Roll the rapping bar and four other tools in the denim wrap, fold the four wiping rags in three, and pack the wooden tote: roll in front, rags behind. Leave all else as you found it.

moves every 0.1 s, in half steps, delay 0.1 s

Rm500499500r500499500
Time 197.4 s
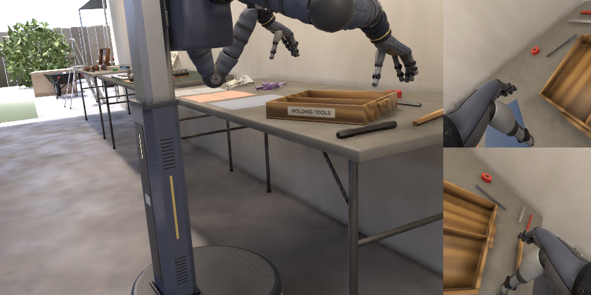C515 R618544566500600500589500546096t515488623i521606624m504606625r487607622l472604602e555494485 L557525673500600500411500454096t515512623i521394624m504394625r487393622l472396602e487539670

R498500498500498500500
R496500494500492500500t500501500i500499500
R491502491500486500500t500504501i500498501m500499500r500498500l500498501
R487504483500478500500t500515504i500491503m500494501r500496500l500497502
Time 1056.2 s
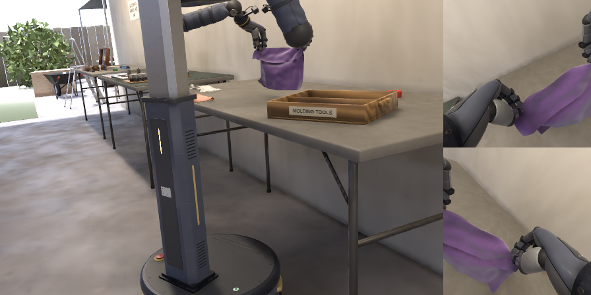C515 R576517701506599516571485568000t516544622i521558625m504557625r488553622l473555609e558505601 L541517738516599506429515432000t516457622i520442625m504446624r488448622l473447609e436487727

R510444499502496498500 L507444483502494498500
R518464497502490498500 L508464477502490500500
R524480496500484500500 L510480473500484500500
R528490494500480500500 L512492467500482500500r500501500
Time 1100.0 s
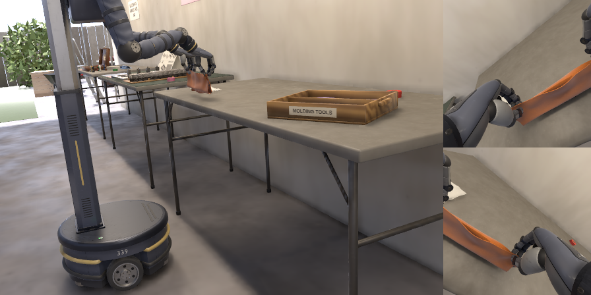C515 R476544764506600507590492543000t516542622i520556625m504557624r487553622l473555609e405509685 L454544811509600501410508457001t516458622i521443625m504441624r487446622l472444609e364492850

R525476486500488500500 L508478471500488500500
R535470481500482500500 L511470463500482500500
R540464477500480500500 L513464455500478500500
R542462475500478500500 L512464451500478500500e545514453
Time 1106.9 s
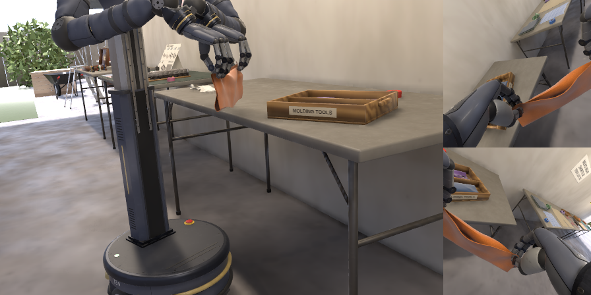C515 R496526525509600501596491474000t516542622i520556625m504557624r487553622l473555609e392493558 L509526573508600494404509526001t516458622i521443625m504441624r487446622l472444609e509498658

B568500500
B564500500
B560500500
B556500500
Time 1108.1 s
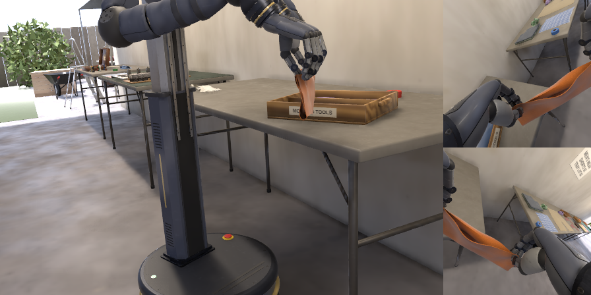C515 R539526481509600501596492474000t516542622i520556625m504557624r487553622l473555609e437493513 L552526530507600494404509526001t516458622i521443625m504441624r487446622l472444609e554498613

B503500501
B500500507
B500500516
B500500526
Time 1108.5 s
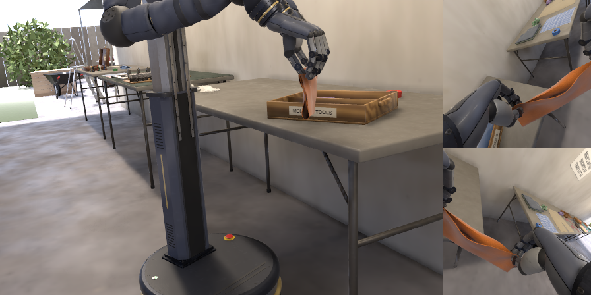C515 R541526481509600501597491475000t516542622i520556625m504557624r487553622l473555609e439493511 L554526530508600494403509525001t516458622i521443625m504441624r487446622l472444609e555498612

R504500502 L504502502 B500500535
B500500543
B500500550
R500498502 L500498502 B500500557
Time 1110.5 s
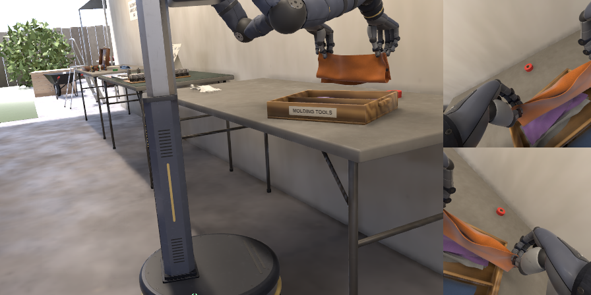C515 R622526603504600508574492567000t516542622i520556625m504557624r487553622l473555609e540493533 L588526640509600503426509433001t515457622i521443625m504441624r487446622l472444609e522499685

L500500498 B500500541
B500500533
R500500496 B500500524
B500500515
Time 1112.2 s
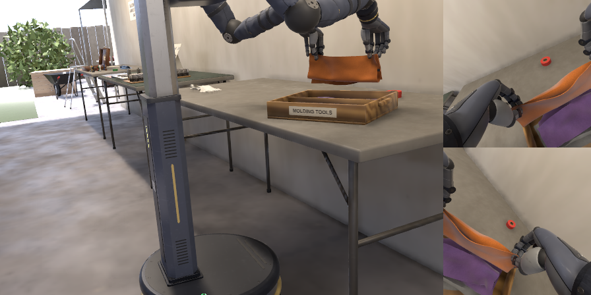C515 R623529623503600508564492576000t516542622i520556625m504556624r487553622l473555609e551494545 L585529655508600504436509424001t515457622i521443625m504441624r487446622l472444609e510499692

R506542502 L504544502
R506542502 L504544502
R504540500 L504540500
R500536498 L500532498
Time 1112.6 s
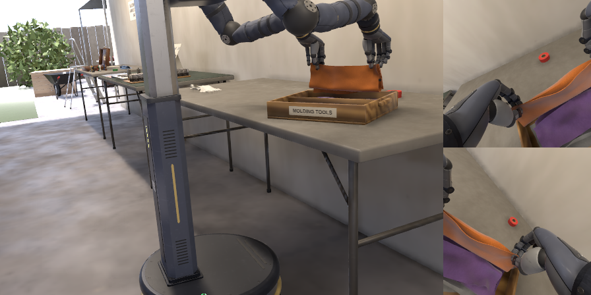C515 R625538623503600509564492576000t516542622i520556625m504556624r487553622l473555609e550495547 L586538656508600504436509424001t515457622i521443625m504441624r487446622l472444609e508501691

R496532496 L496528496
R493526492 L493526492e498502498
R489522491 L493524488
R489520487 L491520489
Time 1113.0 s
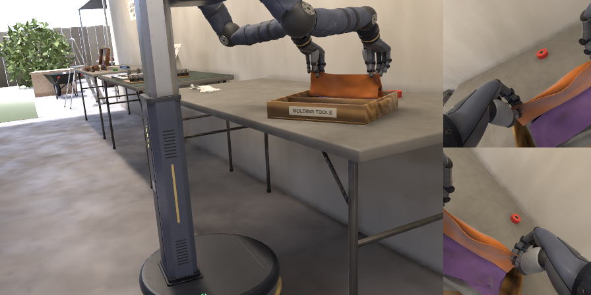C515 R624545623503600508564492576000t516542622i520556625m504556624r487553622l473555609e549496547 L585545655508600504436509424001t515457622i521443625m504441624r487446622l472444609e507501690

R487520483 L487520487
R487520481 L485520483
R485520481 L485520481
R482522479 L482522479
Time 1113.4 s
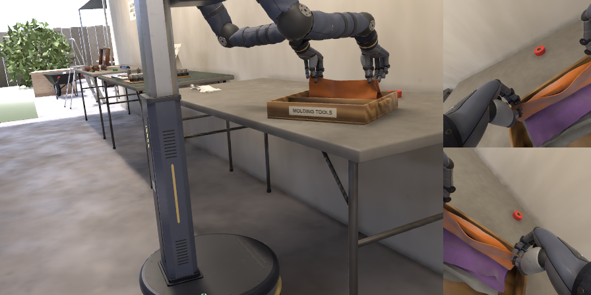C515 R622549619503600508564491576000t516542622i520556625m504556624r487553622l473555609e546497545 L583549652508600504436509424001t515457622i521443625m504441624r487446622l472444609e505503688

R480524479 L480522477
R480524479 L482522477
R482522479 L482522479
R483520481 L483520481
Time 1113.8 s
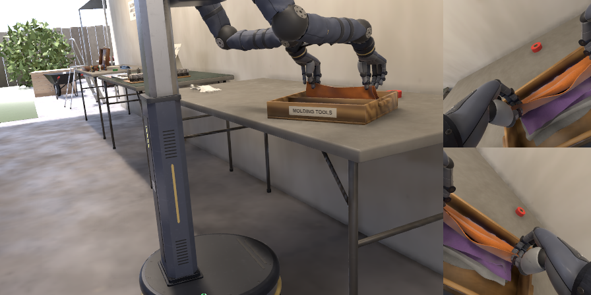C515 R618554615503600508564491576000t516542622i520556625m504556624r487553622l473555609e542498541 L579554647509600504436509424001t515457622i521443625m504441624r487446622l472444609e503504685

R483520485 L483518483
R485518485 L485518483
R487518483 L485518483
R487518483 L487518485
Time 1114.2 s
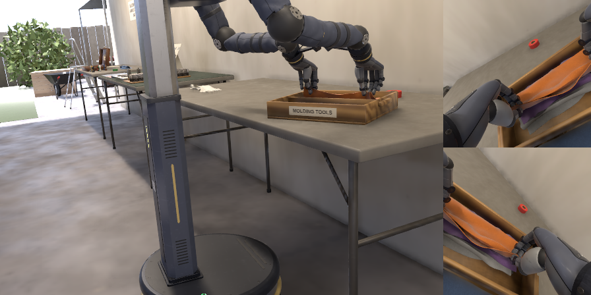C515 R614558611503600509564491576000t516542622i520556625m504556624r487553622l473555609e539499538 L576558644508600504436509424001t515457622i521443625m504441624r487446622l472444609e501506682

R489516487 L489518487
R489514489 L491516491
R491512491 L493514492
R496508494 L496508494
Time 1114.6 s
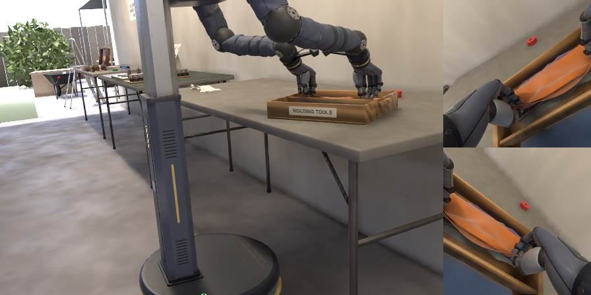C515 R612562608503600509564491576000t516542622i520556625m504556624r487553622l473555609e536499536 L573562641509600505436509424001t515457622i521443625m504441624r487446622l472444609e499506680

R498506496 L498504496
hold
hold
hold
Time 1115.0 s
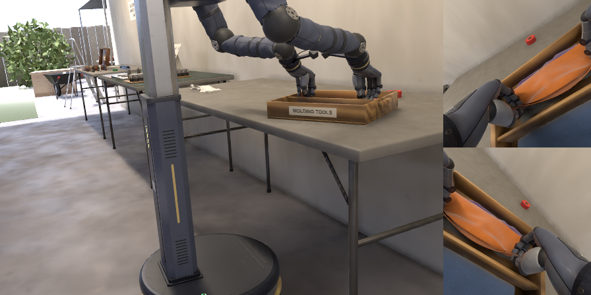C515 R611563607503600508564491576000t516542622i520556625m504556624r487553622l473555609e536499535 L573563640508600504436509424001t515457622i521443625m504441624r487446622l472444609e499506679

hold
L500500502
R500498502
hold
R500500502
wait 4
R500500500500500502500 L498498500498500502500
hold
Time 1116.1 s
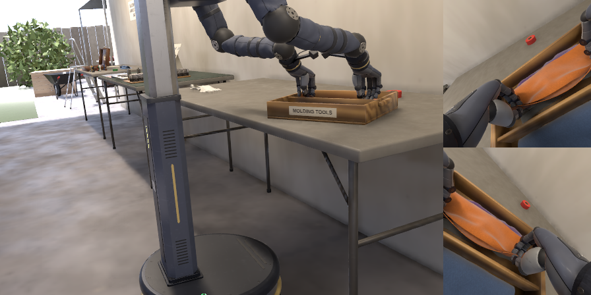C515 R611563607503600509564492576000t516542622i520556625m504556624r487553622l473555609e536499535 L573563640508600504436509424001t515457622i521443625m504441624r487446622l472444609e499506679

R500498500498500502500t501506498i500495498m500499500r500501500l500501500 L498498500t501494498i500507498m500502500r500499500l500499500
Rt500498501i501500500m500502501r500505500l500505500 Lt501503501i500501499m500500501r500496500l500496500
R500496500t499492502i501504501m500503501r500507500l500506500 L500498500498500502500t500508502i500497500m500499501r500494499l500494500
R500498498498500502500t499489502i500506501m500506501r500508500l500508500 L500496500t500511502i500495500m500497500r500493499l500493500e507496508
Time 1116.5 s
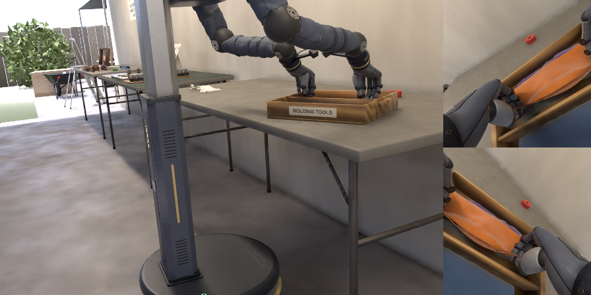C515 R611563607502600508564493576001t516541623i521556625m504557625r487556622l473558609e536499536 L573563640507600504436507424002t515459623i521443625m504440625r487443622l472441609e499507679

R500498498m500504501 L500496500498500502500i500495501r500495500
Ri500504500m500503500r500504500l500504500 L500496500t500506500i500496500m500497500r500496500l500496500
R500498500498500502500t500497500m500502500l500503500 L498498500498500502500t500503500i500497500r500497500
R498496498496500502500t500497500i500503500m500503500r500503500l500503500 L498496498496500502500t500503500i500497500m500497500r500496500l500497500
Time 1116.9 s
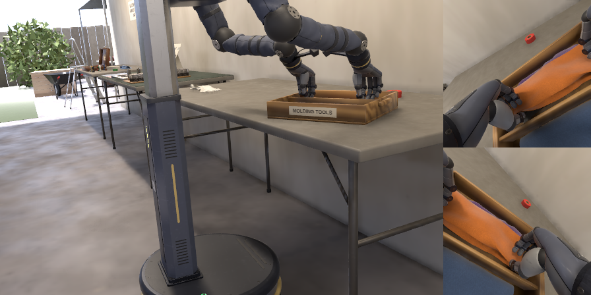C515 R611563607501600507564494576016t515531624i521563625m504562625r487563622l473565609e537498536 L573562640506600502436506424017t515469624i521437625m504437625r487437621l472435609e500506680

R498494498496500502500t500497500i500503500m500503500r500503500l500503500 L498496498496500502500i500497500
R498494498496500502500t500496500i500504500m500504500r500504500l500503500 L498496498496500502500t500504500i500496500m500496500r500496500l500496500
R500492498496500502500l500503500 L498494498496500502500
R500492498496500502500t500496500i500503500m500504500r500503500l500504500 L498492498496500502500t500504500i500497500m500496500r500497500l500496500
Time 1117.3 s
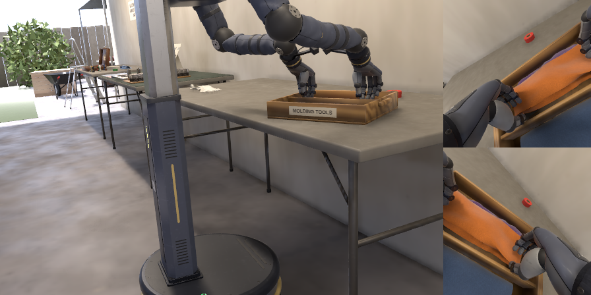C515 R611561607499600504565498576024t515527624i521567625m504566625r487567622l473569609e537498536 L572561639504600499435502424024t515473624i521433625m504433625r487433621l472431609e500506681

R498492498i500503500r500503500 L498492498498500502500t500504500i500497500r500498500
R498490496498500502500t500495500i500504500m500504500r500503500l500504500 L496490498t500506500i500496500m500496500r500496500l500496500
R496484496t501494500r500503500 L498484496500500502500
R498478496t501493501i500502500 L498478496t500507501
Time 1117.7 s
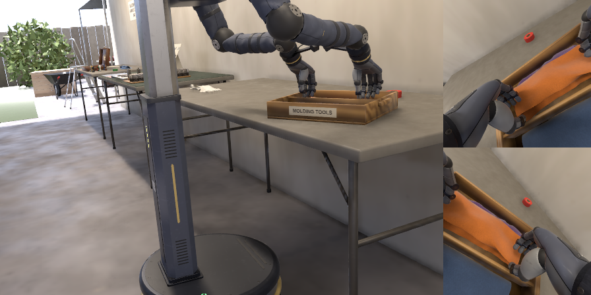C515 R611559606497600502565500576030t515525624i521571625m504571625r487571622l473573609e538497535 L572559639503600498435500424031t515476624i521429625m504429625r487429621l472427609e500506681

R498470498i500501500m500501500 L500468500l500499500
R502462504t500499500 L502460504t501500500
R509452511t500502500 L507452512t500498500
R515446519i500499500r500499500l500499500 L513446517r500501500l500501500
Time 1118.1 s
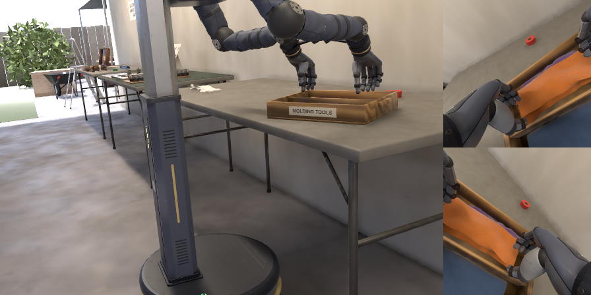C515 R611552606497600502565500576037t515520625i521572625m504572625r487572622l473574609e539496533 L572552639502600498435500424037t515480625i521428625m504428625r487427621l473425609e500506681

R520444523t500507499i500497499m500498499 L520444521t500494499i500503500m500501500e521488518
R522448524t500502500i500498500m500498500 L524446520t500498500i500502500r500502500l500502500
R518460521t500505499i500498500 L519458517t500495499i500502500m500502500r500501500l500501500
R511472513t500499500i500501500m500501500 L513474513t500501500i500499500m500501500
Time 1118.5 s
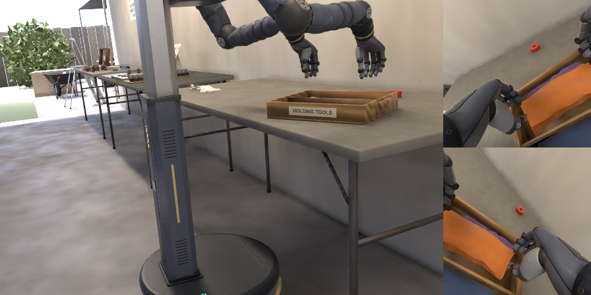C515 R615541611497600502565500576031t516524624i521570625m504571625r487571622l473573609e544494535 L576541643502600498435500424032t515476624i521430625m504429625r487429621l473427609e504504685

R504486506m500500501 L506488506
R500494502i500501500m500500501
Rm500499500
Li500501500
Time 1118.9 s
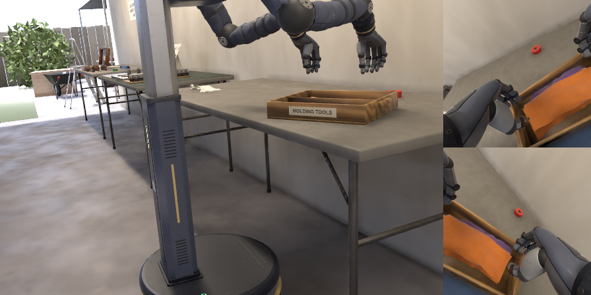C515 R616538612497600502565500576032t515524624i521571625m504571626r487571622l473573609e546494537 L577538644502600498435500424032t515477624i521429625m504430625r487429621l473427609e506503685

hold
B500500496
B500500489
B500500480
B500500472
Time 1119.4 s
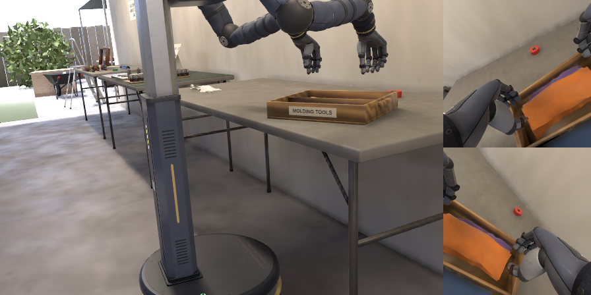C515 R616539609497600502566500575032t515524624i521571625m504570625r487571622l473573609e545494536 L578538642502600498434500425032t515477624i521430625m504430625r487429621l473427609e507503685

R500500496 B500500464
B500500457
B500500450
L500498498 B500500444
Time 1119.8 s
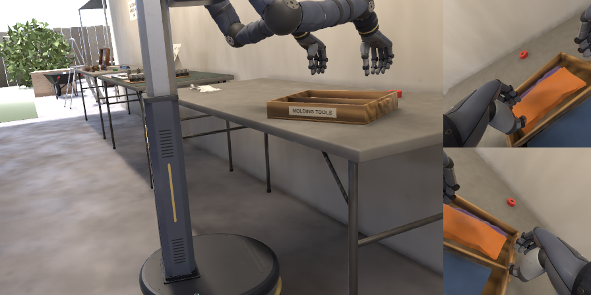C515 R614539593497600502574500567032t515524624i521571625m504570625r487571622l473573609e536494528 L580538630502600498426500433032t515477624i521430625m504430625r487429621l473427609e513503681

B500500438
R498500498 B500500432
B500500427
R498500498500502500500 B500500423
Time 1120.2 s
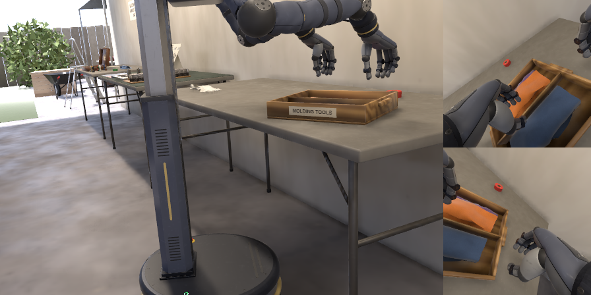C515 R606539566498600503585500552032t515524624i521571625m504570625r487571622l473573609e519494518 L580538609502600498415500448032t515477624i521430625m504430625r487429621l473427609e524503672

L498500500498502500500 B500500421
B500500418
L500500500500500500500 B500500416
R500498500 B500500415
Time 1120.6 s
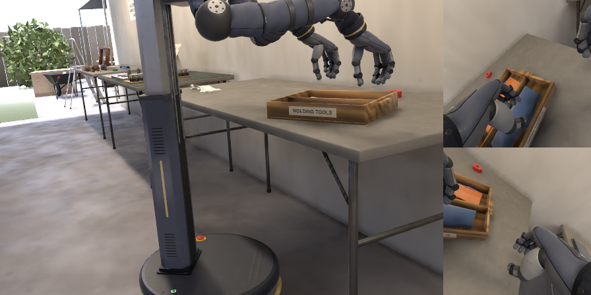C515 R590539535499600503596500530032t515524624i521571625m504570625r487571622l473573609e494494509 L575538583501600497404500470032t515477624i521430625m504430625r487429621l473427609e535503658

B500500415
B500500415
B500500416
B500500419
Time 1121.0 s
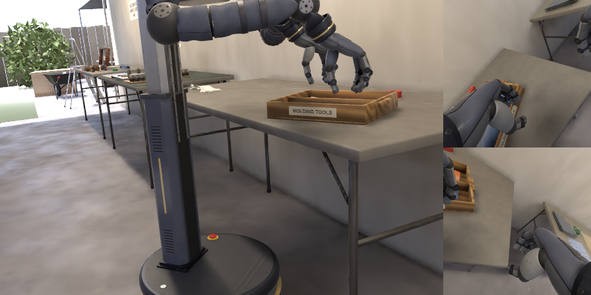C515 R566539507500600504600500505032t515524624i521571625m504570625r487571622l473573609e467494506 L563538557500600497400500495032t515477624i521430625m504430625r487429621l473427609e543503640

B500500422
B500500426
L500500502 B500500430
B500500436
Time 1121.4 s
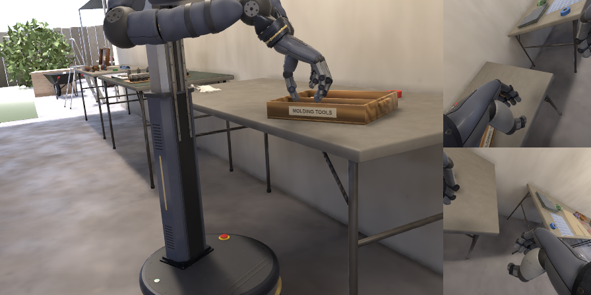C515 R539539488500600504598500482032t515524624i521571625m504570625r487571622l473573609e441494510 L547538537499600497402500518032t515477624i521430625m504430625r487429621l473427609e547503622

R502500502 B500500442
B500500448
B500500455
B500500462
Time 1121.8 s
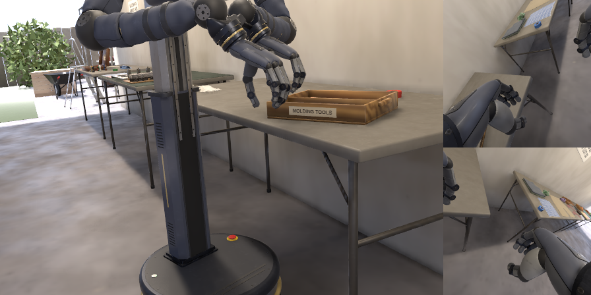C515 R516539478501600504594500466032t515524624i521571625m504570625r487571622l473573609e423494516 L533538526499600497406500534032t515477624i521430625m504430625r487429621l473427609e546503608

L502500502 B500500470
R502500502 B500500477
R502500502500498500500 B500500486
R504500502 L502500502 B500500494
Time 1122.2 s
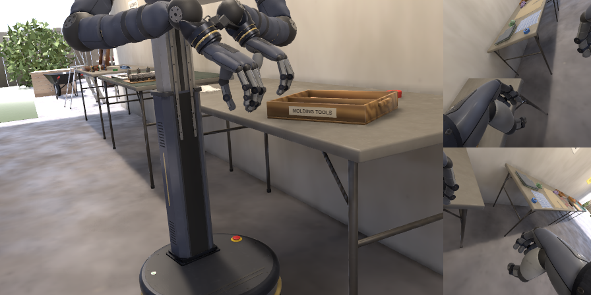C515 R504539475501600503591500458032t515524624i521571625m504570625r487571622l473573609e413494521 L525538521499600497409500542032t515477624i521430625m504430625r487429621l473427609e545503601

B498500499
B494500500
B488500500
B483500500
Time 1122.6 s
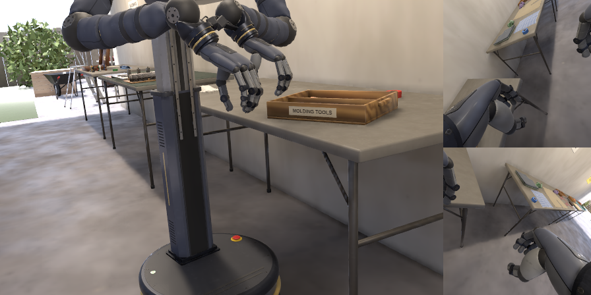C515 R503539476501600504591500458032t515524624i521571625m504570625r487571622l473573609e412494523 L524539521498600497409500542032t515477624i521430625m504430625r487429621l473427609e545503601

B478500500
B473500500
B468500500
B464500500
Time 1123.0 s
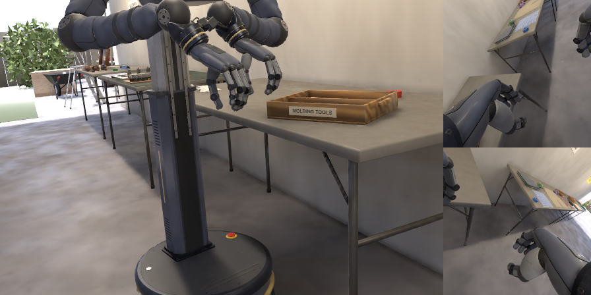C515 R497539484501600504591500458032t515524624i521571625m504570625r487571622l473573609e407494530 L518538530498600497409500542032t515477624i521430625m504430625r487429621l473427609e540503609

R498498502 B460500500
B455500500
B451500500
B447500500
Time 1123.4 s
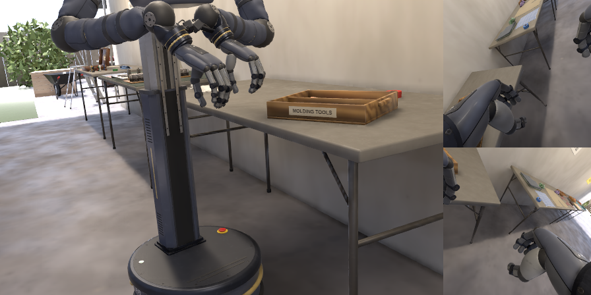C515 R487539499501600504591500458032t515524624i521571625m504570625r487571622l473573609e397494544 L508538545498600497409500542032t515477624i521430625m504430625r487429621l473427609e530503623

B443500499
B440500499
B437500499
B434500500
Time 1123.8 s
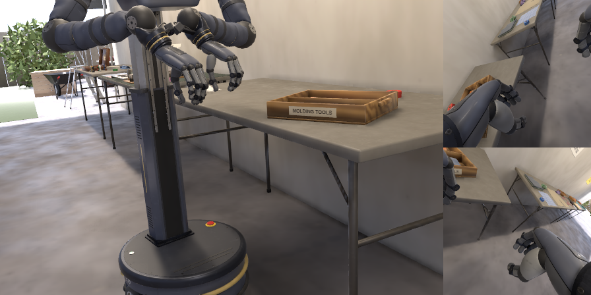C515 R473539519501600503591500458032t515524624i521571625m504570625r487571622l473573609e383494564 L494538565498600497409500542032t515477624i521430625m504430625r487429621l473427609e516503642

B431500500
B430500500
B428500499
B426500499
